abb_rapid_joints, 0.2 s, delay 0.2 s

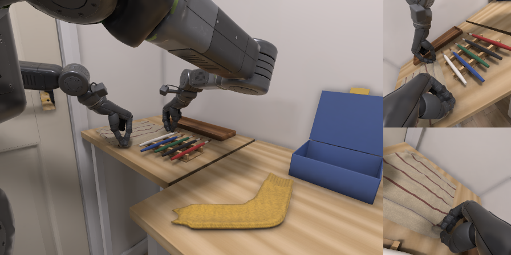R joints 53 59 -61 75 85 -45 -20, 550 -391 13, 1 -1 -100, 89 45 0, 3, tips 16 39 123, 23 56 124, 6 58 124, -10 40 64, -22 39 57. L joints 71 -4 -93 77 55 -50 35, 413 -220 24, -8 -5 -100, -57 82 0, 0, tips 16 -44 124, 24 -50 126, 7 -48 126, -10 -43 56, -22 -42 51. Torso joints 328. Base. Camera -242 -285 273, 93 -22 -30, -22 -97 3
T_ROB_R: MoveAbsJ [53.1,58.8,-60.9,74.9,84.5,-45.3,-20.1], vmax, fine, tool0;
T_ROB_R: g_MoveTo 2.9;
T_ROB_R: Set_thumb [16.3,38.9,122.6];
T_ROB_R: Set_index [23.1,56.0,123.8];
T_ROB_R: Set_middle [6.4,57.6,124.1];
T_ROB_R: Set_ring [-9.7,40.2,63.8];
T_ROB_R: Set_little [-21.6,39.4,57.4];
T_ROB_L: MoveAbsJ [70.7,-3.9,-92.7,76.5,54.8,-49.5,35.0], vmax, fine, tool0;
T_ROB_L: g_MoveTo 0.0;
T_ROB_L: Set_thumb [16.3,-44.3,124.2];
T_ROB_L: Set_index [24.5,-50.1,125.5];
T_ROB_L: Set_middle [6.8,-47.8,126.1];
T_ROB_L: Set_ring [-9.9,-43.1,55.7];
T_ROB_L: Set_little [-21.7,-41.7,50.8];
Set_torso [327.7];
Set_base [0.0,0.0,0.0];

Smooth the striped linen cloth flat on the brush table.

T_ROB_R: MoveAbsJ [53.8,56.7,-59.5,67.7,88.0,-46.7,-27.2], vmax, fine, tool0;
T_ROB_R: g_MoveTo 3.2;
T_ROB_R: Set_thumb [15.3,38.0,123.5];
T_ROB_R: Set_index [23.3,56.5,124.9];
T_ROB_R: Set_middle [6.4,57.2,124.4];
T_ROB_R: Set_ring [-9.7,40.2,60.9];
T_ROB_R: Set_little [-20.7,39.9,54.6];
T_ROB_L: MoveAbsJ [70.6,-6.2,-92.4,72.4,56.2,-48.8,32.7], vmax, fine, tool0;
T_ROB_L: Set_thumb [16.2,-58.9,118.6];
T_ROB_L: Set_index [22.1,-43.2,122.7];
T_ROB_L: Set_middle [4.7,-39.2,120.9];
T_ROB_L: Set_ring [-10.0,-43.4,55.6];
T_ROB_L: Set_little [-21.3,-41.4,51.0];
Set_base [0.1,-0.1,0.0];
